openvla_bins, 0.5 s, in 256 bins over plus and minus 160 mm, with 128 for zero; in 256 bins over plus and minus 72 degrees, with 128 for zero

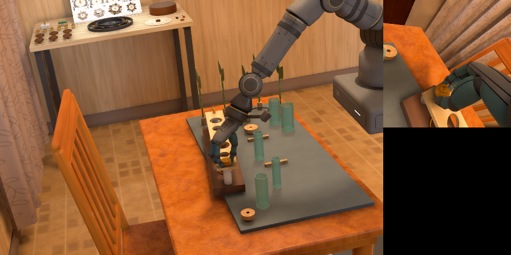R 94 89 1485, 12 89 43, -87 30 -38, 20, tips 12 23 104, 18 56 105, 3 55 105. Base. Camera 845, -11 -89 -43

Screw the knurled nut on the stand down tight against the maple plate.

128 128 128 132 161 145 15 128 128 128 128 128 128 128 128 128 128 128 128
